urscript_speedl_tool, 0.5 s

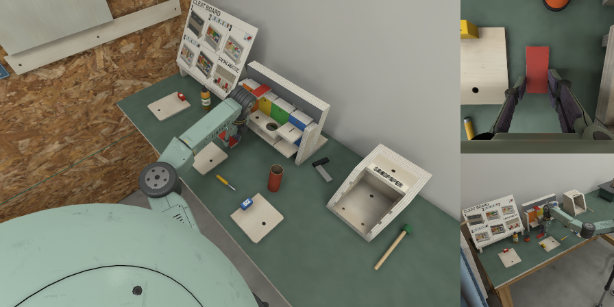R -18 760 665, -17 97 18, 74 1 67, 39. Base. Camera 784, -2 79 62, 100 3 0

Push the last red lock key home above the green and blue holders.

speedl(in_tool([0.015, 0.000, -0.056, 0.00, 0.00, 0.00]), a=5)
rq_move(197)
set_base([0.000, 0.000, 0.000])
